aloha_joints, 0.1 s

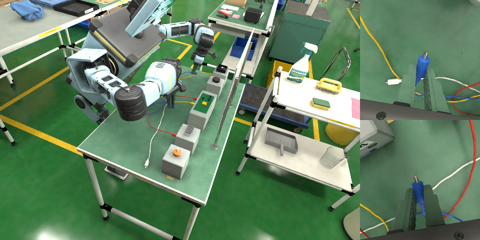R joints 136 35 -92 129 96 -90 108, 396 -118 117, 10 -4 -99, -25 -97 1, 13. L joints 124 59 -81 125 108 -100 83, 386 245 114, -19 -5 -98, 25 -97 0, 13. Torso joints 311. Base. Camera 688 -912 816, -21 70 -69, 92 37 10
[2.165, 1.025, -1.407, 2.176, 1.878, -1.741, 1.443, 0.11, 2.376, 0.612, -1.598, 2.243, 1.679, -1.579, 1.883, 0.12, 0.311, 0.000, 0.000, 0.000]

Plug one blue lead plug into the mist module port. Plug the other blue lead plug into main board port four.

[2.111, 0.967, -1.437, 2.106, 1.792, -1.732, 1.268, 0.00, 2.290, 0.509, -1.612, 2.145, 1.582, -1.542, 1.735, 0.00, 0.310, 0.000, 0.000, 0.000]
